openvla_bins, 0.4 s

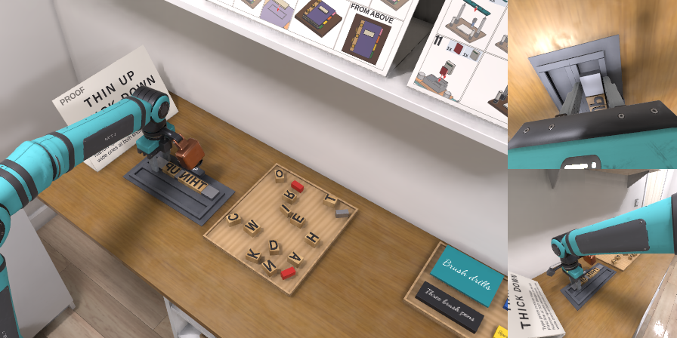R -273 -20 1502, -1 66 75, 59 -60 54, 39. Base. Camera 1137, 1 -67 -75

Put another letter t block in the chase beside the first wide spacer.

132 117 113 128 122 122 91 128 128 128
